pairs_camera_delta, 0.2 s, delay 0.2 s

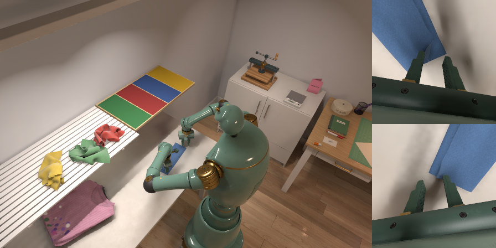R -4 148 1956, -5 75 66, -98 7 -16, 33. L -136 301 1784, -4 71 70, 37 66 -65, 33. Base. Camera 2302, 8 -71 -70

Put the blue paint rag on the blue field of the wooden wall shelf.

R: position x=+0 y=-22 z=-18 rotation rx=+2.3 ry=-8.0 rz=-6.7 grip=+33 | L: position x=+1 y=-12 z=-16 rotation rx=+1.4 ry=-7.4 rz=-7.6 grip=+33 | base forward=+0 left=+0 turn_left=+0.0
